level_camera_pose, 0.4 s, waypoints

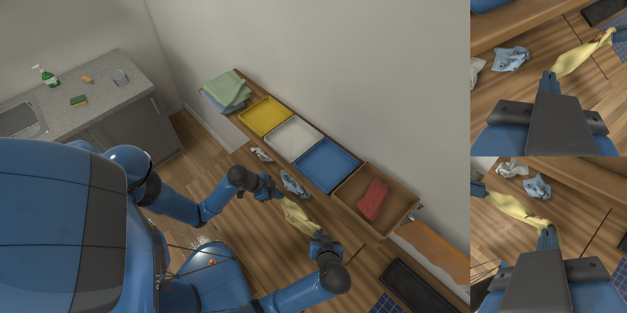R 223 862 204, 10 74 66, 99 0 -16, 2. L 99 863 361, 67 74 -4, -5 0 -100, 2. Base. Camera 1138, -7 84 54, 100 9 0
R556716301510574566599500484002 L525716340567574496495500400002 B500500500

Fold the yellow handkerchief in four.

R556716301510574566599500484004 L525716340567574497495500400000 B500500499
